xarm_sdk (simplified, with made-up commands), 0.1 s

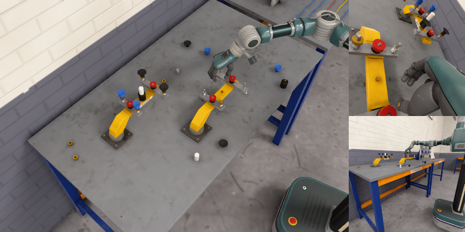R 687 -18 999, 0 0 -100, 76 66 0, 31, tips 18 26 124, 23 72 126, 7 72 126, -10 40 66, -22 39 59. Base. Camera 362 971 2155, 29 -50 -82, -88 -48 -2
arm.set_servo_cartesian([686.8, -18.0, 999.2, 180.0, 0.0, 130.9])
arm.set_gripper_position(278)
arm.move_thumb(18.1, 25.6, 123.7)
arm.move_index(23.4, 72.1, 125.6)
arm.move_middle(6.5, 71.9, 125.7)
arm.move_ring(-9.9, 39.8, 65.6)
arm.move_little(-21.6, 39.4, 59.4)
base.move(0.0, 0.0, 0.0)

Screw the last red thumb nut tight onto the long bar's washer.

arm.set_servo_cartesian([678.3, -41.5, 1000.3, 179.7, 0.2, 131.0])
arm.set_gripper_position(305)
arm.move_thumb(15.4, 22.3, 124.4)
arm.move_little(-21.2, 39.2, 58.9)
base.move(0.1, -0.2, 0.0)
